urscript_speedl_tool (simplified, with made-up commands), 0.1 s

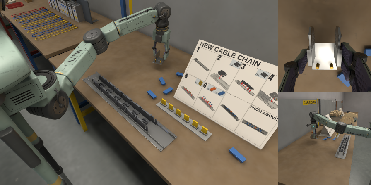R 106 547 927, 0 100 1, 89 0 -46, 58. Base. Camera 643, -2 67 74, 100 4 0

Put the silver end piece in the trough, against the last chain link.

speedl(in_tool([-0.224, 0.062, -0.008, 0.01, 0.03, -0.58]), a=5)
rq_move(153)
set_base([0.000, 0.000, 0.00])
